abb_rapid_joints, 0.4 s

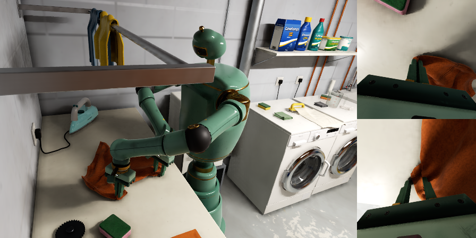R joints 92 -19 -114 79 -116 86 44, 339 134 917, 6 -9 -99, 51 -86 11, 31. L joints 94 35 -113 81 -112 76 67, 545 227 928, 8 0 -100, 65 -76 5, 3. Torso joints 380. Base. Camera 686 967 1638, -41 -80 -44, -91 41 9
T_ROB_R: MoveAbsJ [92.4,-19.2,-113.8,79.0,-115.7,86.3,43.6], vmax, fine, tool0;
T_ROB_R: g_MoveTo 31.4;
T_ROB_L: MoveAbsJ [94.3,34.8,-112.5,81.4,-112.1,75.9,67.3], vmax, fine, tool0;
T_ROB_L: g_MoveTo 3.5;
Set_torso [380.4];
Set_base [0.0,0.0,0.0];

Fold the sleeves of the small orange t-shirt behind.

T_ROB_R: MoveAbsJ [92.4,-18.7,-114.1,79.3,-115.8,86.0,43.5], vmax, fine, tool0;
T_ROB_R: g_MoveTo 19.4;
T_ROB_L: MoveAbsJ [94.3,34.8,-112.5,81.3,-112.1,75.9,67.2], vmax, fine, tool0;
T_ROB_L: g_MoveTo 2.9;
Set_base [-0.1,0.1,0.0];
